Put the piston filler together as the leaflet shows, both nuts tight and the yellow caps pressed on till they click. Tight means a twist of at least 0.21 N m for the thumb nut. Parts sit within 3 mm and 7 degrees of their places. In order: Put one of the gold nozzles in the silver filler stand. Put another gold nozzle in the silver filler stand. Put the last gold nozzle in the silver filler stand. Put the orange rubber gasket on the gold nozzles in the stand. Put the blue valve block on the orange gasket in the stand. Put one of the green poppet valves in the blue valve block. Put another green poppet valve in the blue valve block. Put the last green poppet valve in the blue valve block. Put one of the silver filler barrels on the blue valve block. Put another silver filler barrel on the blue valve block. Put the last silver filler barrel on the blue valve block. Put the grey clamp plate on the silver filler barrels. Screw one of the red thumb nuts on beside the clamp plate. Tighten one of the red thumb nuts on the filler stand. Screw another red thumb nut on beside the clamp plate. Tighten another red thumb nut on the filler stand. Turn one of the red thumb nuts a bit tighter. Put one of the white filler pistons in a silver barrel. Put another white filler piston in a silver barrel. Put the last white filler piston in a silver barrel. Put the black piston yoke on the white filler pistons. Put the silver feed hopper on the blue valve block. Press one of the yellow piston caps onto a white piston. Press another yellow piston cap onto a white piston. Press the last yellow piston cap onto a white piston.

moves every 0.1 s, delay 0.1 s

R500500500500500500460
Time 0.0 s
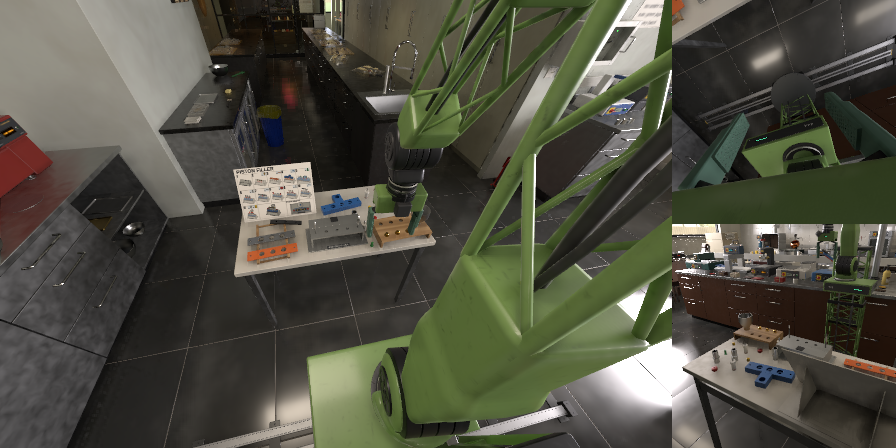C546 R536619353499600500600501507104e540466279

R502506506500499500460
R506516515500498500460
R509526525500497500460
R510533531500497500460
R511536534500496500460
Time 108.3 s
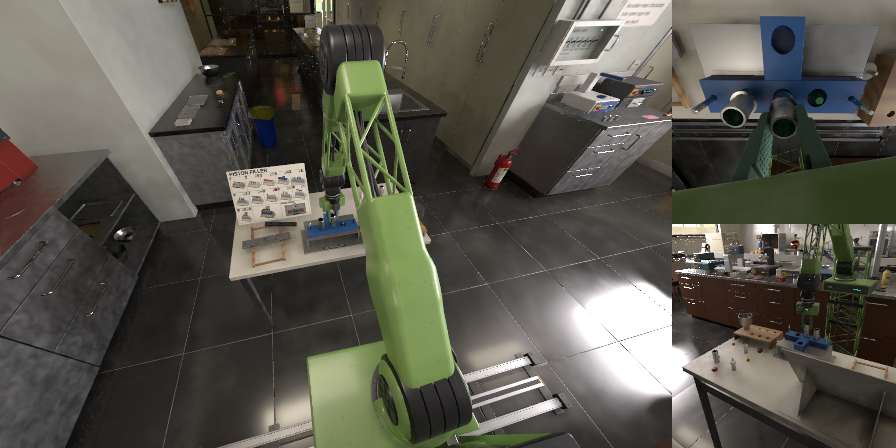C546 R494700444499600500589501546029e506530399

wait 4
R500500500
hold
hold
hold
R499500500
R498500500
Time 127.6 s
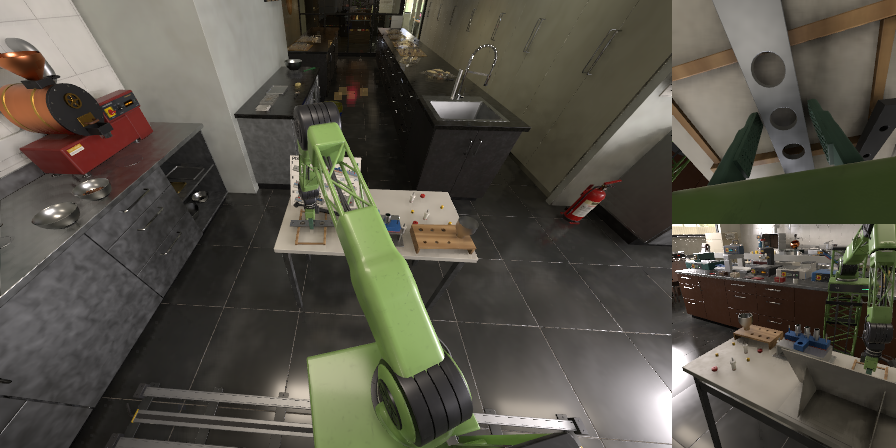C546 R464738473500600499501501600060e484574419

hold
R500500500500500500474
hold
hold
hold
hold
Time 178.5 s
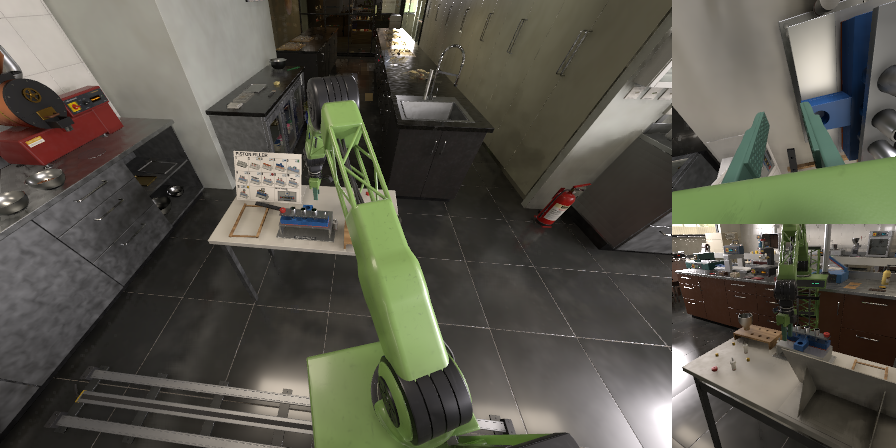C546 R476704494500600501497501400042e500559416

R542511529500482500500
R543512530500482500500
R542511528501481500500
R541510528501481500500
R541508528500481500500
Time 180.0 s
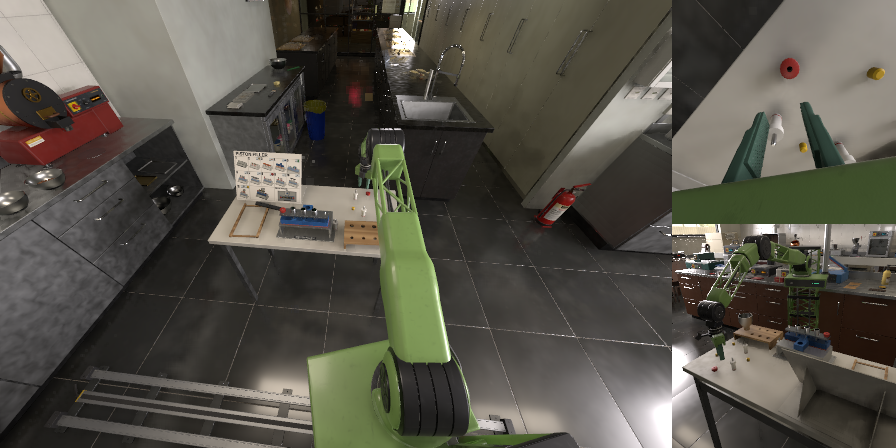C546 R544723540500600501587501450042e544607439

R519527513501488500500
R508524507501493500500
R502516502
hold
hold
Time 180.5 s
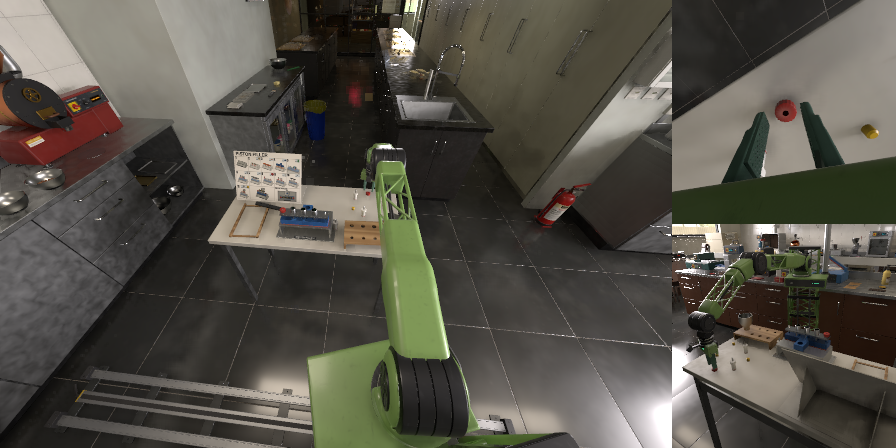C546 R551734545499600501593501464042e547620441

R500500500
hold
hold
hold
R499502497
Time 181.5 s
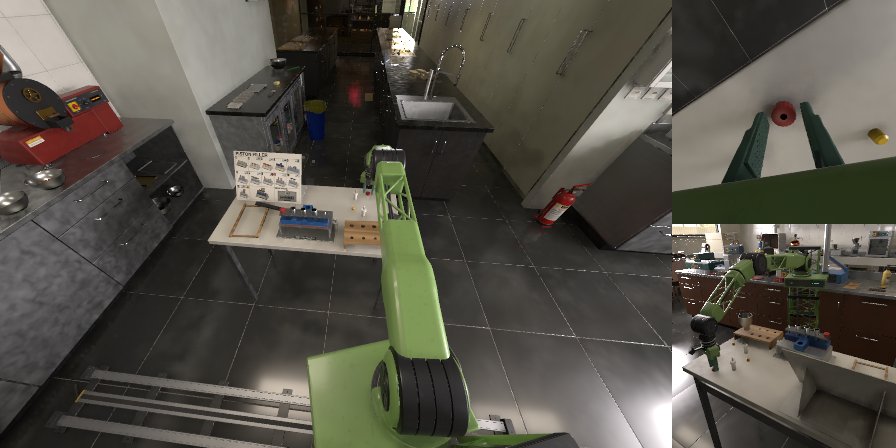C546 R551739543499600501593501464042e547621441

hold
R500502500
hold
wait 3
R500500500500500500474
hold
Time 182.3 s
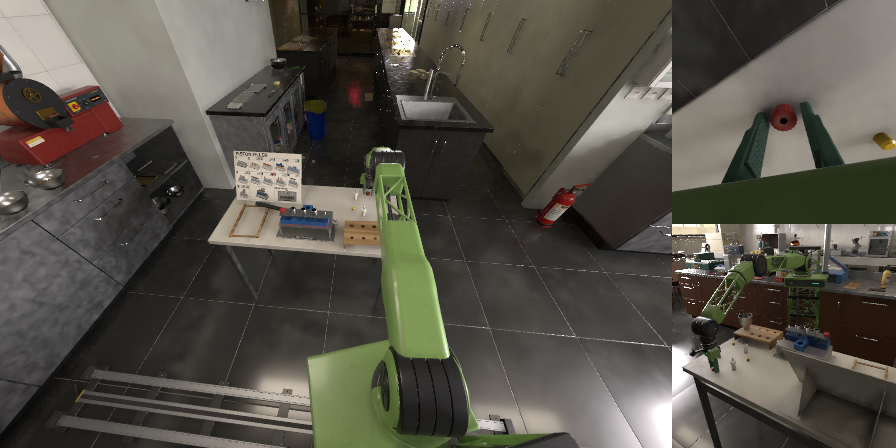C546 R550740543499600501593501464042e547622441

hold
hold
hold
hold
R500493500500498500500
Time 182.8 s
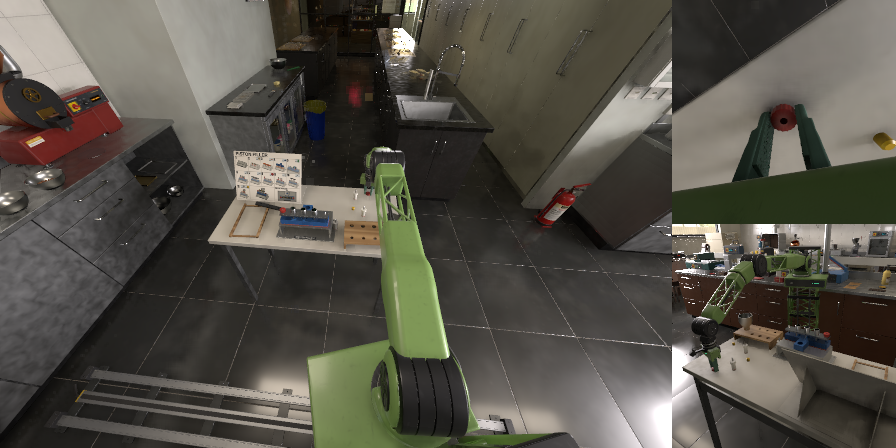C546 R550740543499600501593501464028e547622441

R500481500500495500500
R498469498500491500500
R495463493500486500500
R491464486500483500500
R485469480499482500500
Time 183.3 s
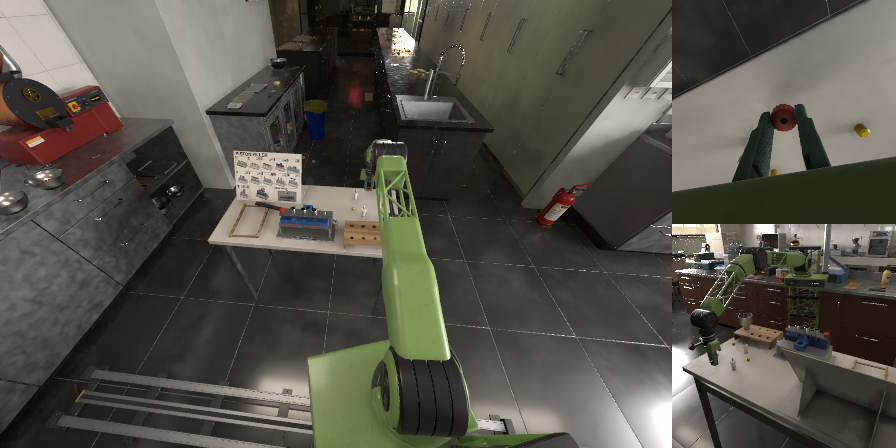C546 R549727541499600501598501481028e546605438

R480476476499482500500
R477481472499482500500
R475483469500482500500
R474486468500482500500
R473487466499482500500
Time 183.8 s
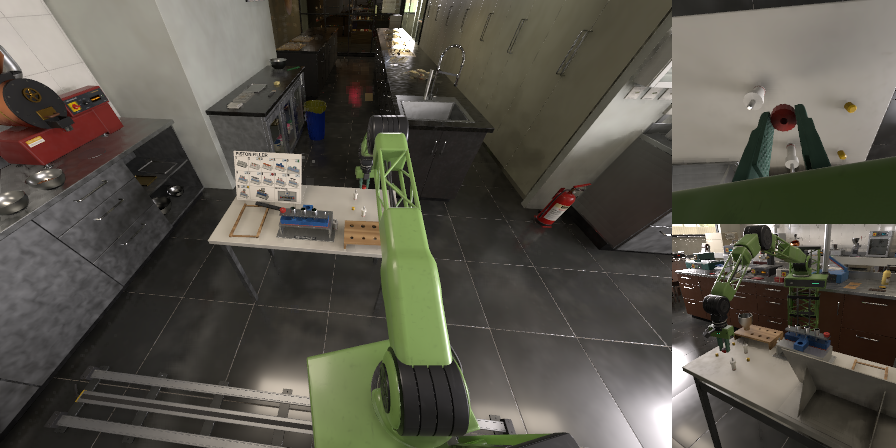C546 R537715526499600501599501515028e538581432

R474486465499482500500
R474485465499482500500
R472485465499482500500
R471486466500483500500
R470485466500483500500
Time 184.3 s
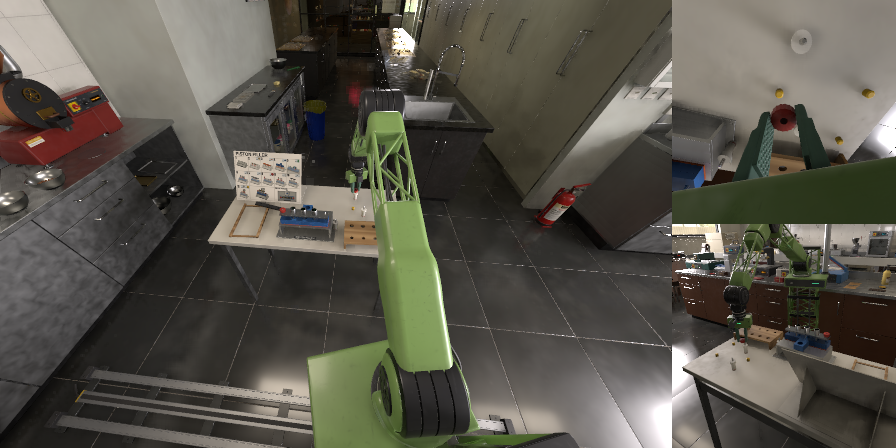C546 R521707505499600501587500550028e528562423

R471485466499482500500
R472485466499482500500
R474484466499482500500
R474483465499482500500
R474483465500482500500
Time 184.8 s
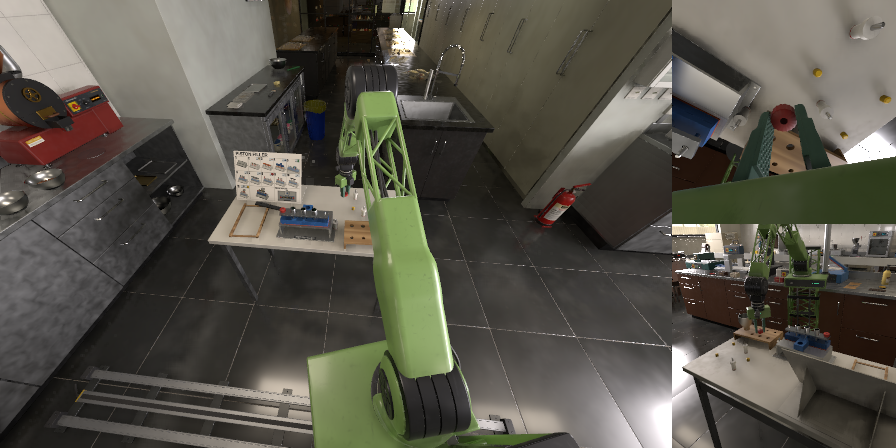C546 R507699489499600500567500574028e518546413

R473484464500482500500
R472485464499482500500
R472486465499482500500
R474488468499483500500
R478491471499483500500
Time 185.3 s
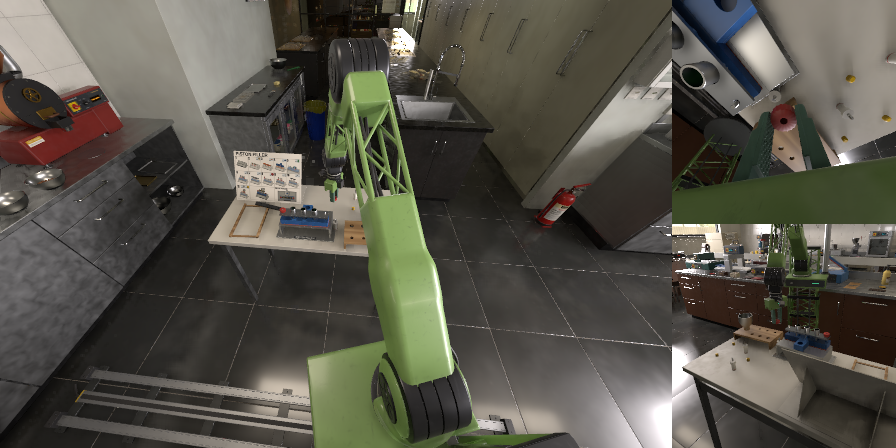C546 R493691469499600500538500592028e508533402

R482499476500483500500
R485508479500484500500
R489514484499487500500
R495517492499493501500
R498514498
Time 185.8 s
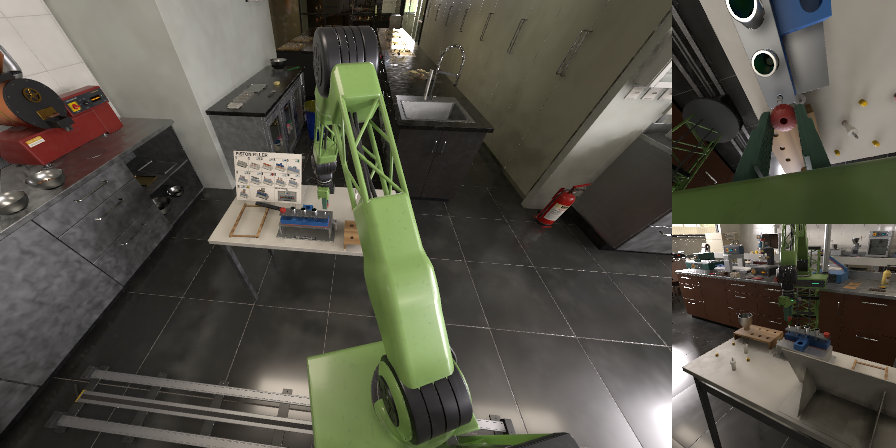C546 R484694458500600499511501599028e502533400

hold
R500501500
hold
hold
hold
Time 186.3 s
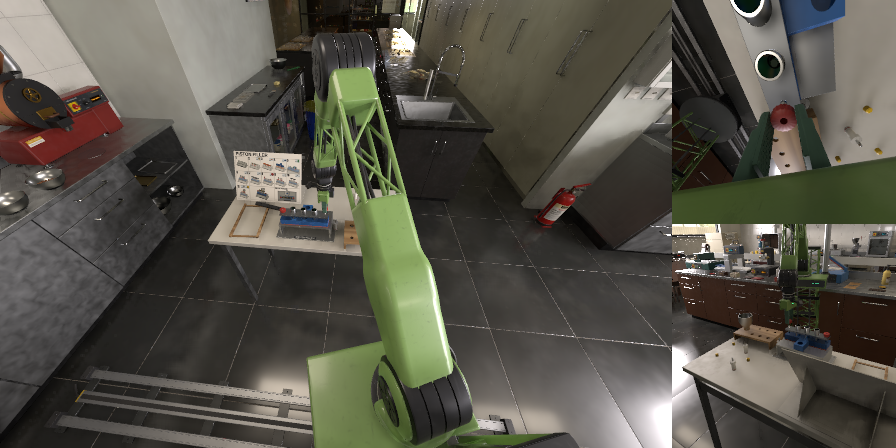C546 R484697457499600499511501599028e502534401

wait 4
R500501500
R500503500
R500505500501499499500
R500506499
R499506499500500500500
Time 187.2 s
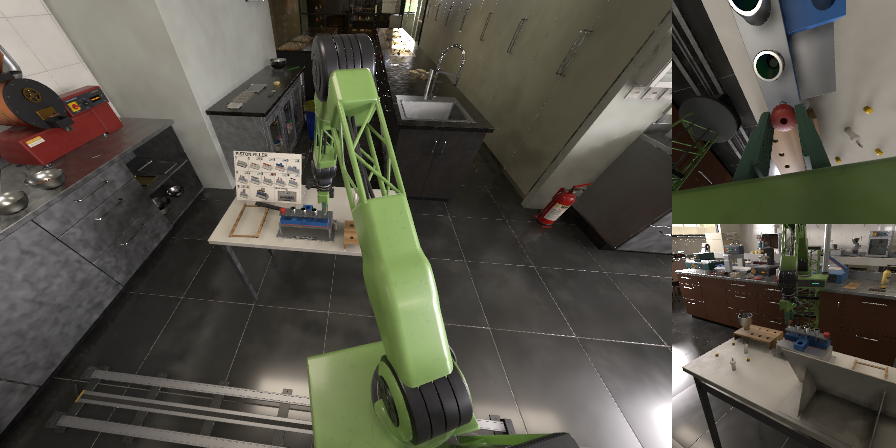C546 R484698457500600500510500599028e501535401

R500506500
R500506500
R500506500
R500506500
R500506500
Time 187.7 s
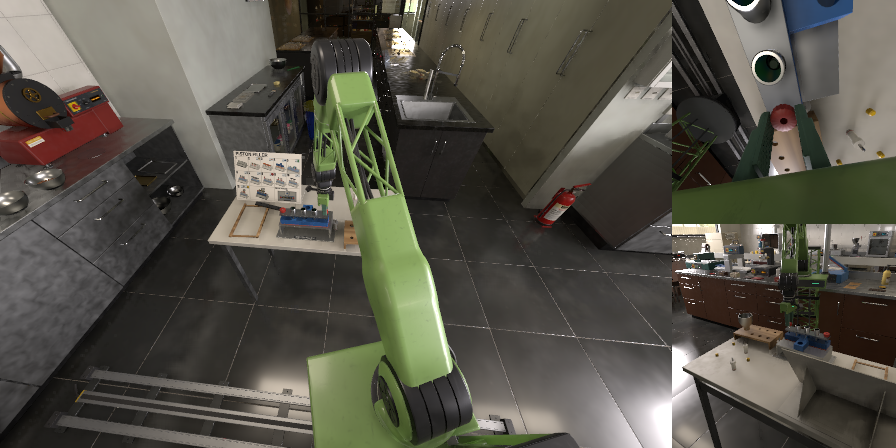C546 R484702457499600499510501599028e501537403

R500505500
R500504500
R500500500
hold
hold
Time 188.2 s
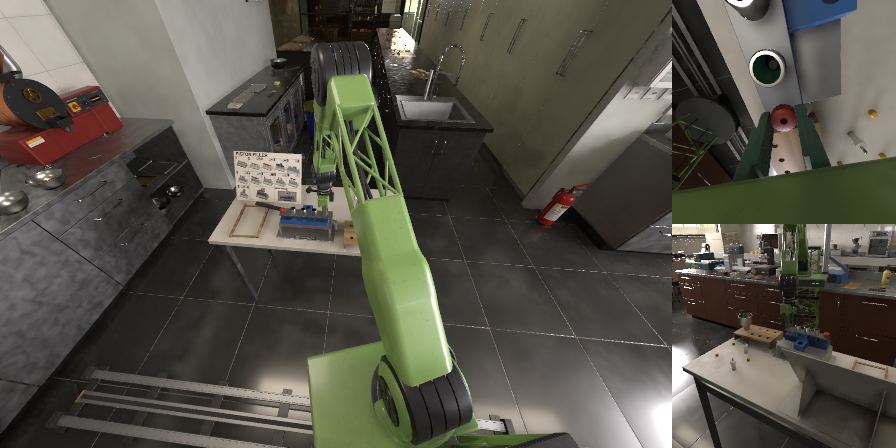C546 R484703457499600499510501599028e501538403

hold
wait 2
R500500500500517500500
R500500500500534500500
R499501500500540500500
R499501500500540500500
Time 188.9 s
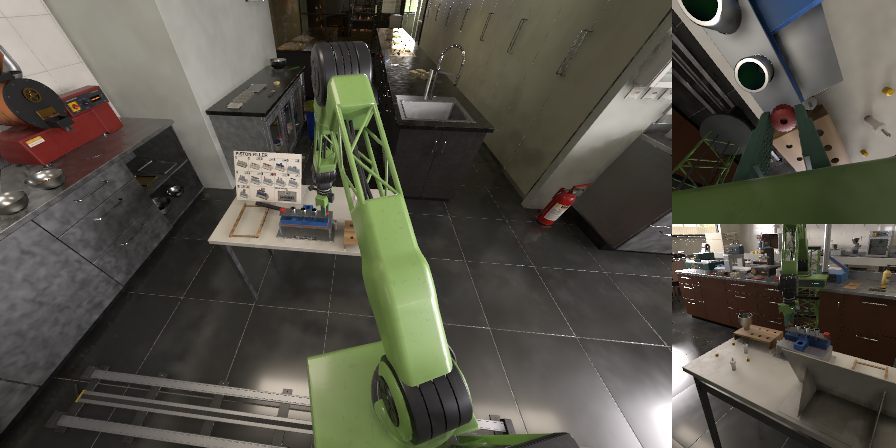C546 R484703457499600500549501587028e501538403

R499501500500540500500
R500501500500540500500
R500501501500540500500
R500501500500540500500
R499501500500540500500
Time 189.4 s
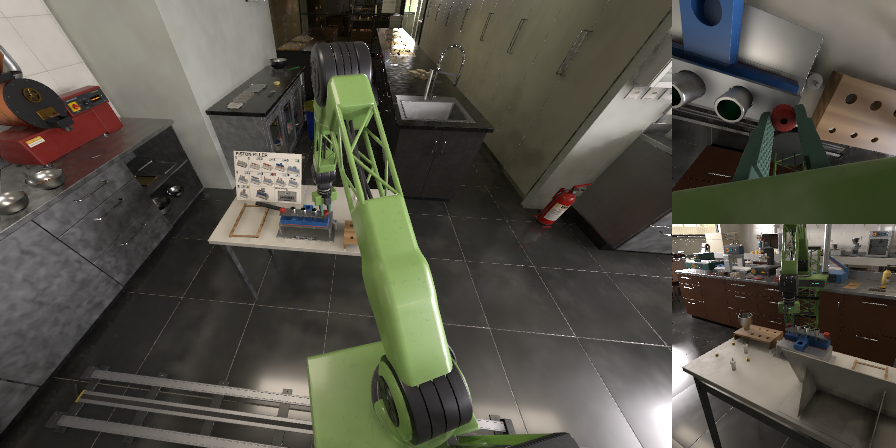C546 R484703457499600500595501530028e501538403

R499501500500540500500
R499501500500540500500
R499501500500540500500
R500501500500540500500
R500501500500540500500
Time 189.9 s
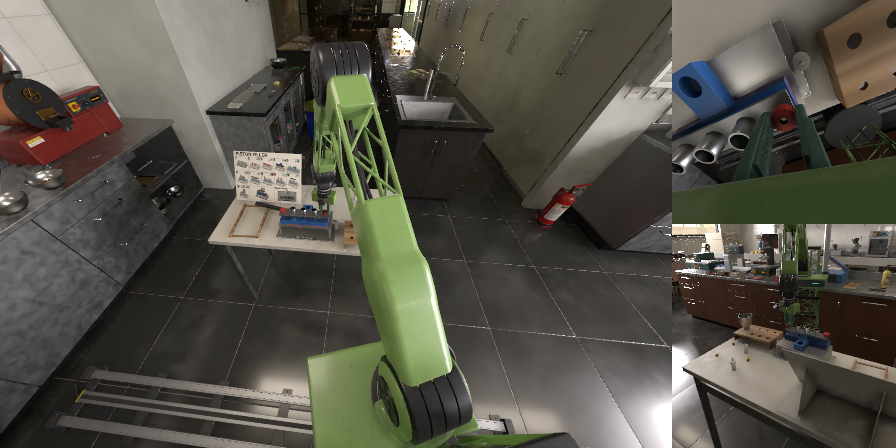C546 R484703457500600501590501456028e500538403

R499501500500540500500
R499501500500540500500
R499501500500540500500
R500501500500540500500
R500501500500540500500
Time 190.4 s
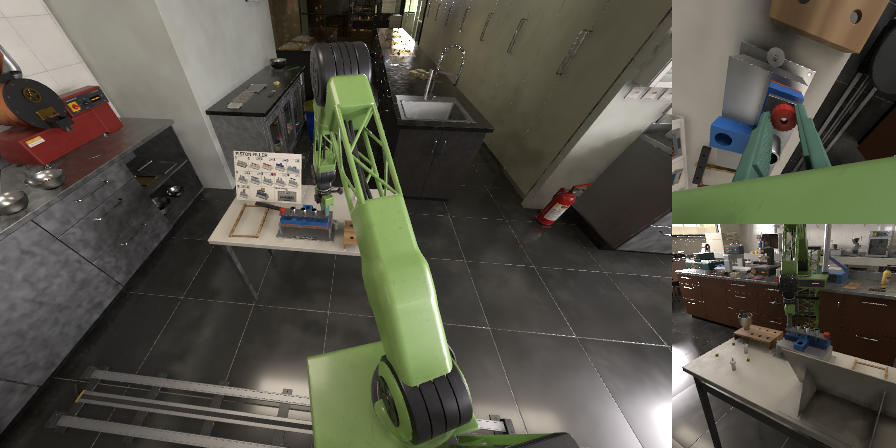C546 R484703457500600501535501406028e500538403

R499501500500540500500
R499501499500540500500
R499501499500540500500
R499501499500540500500
R499501499500540500500
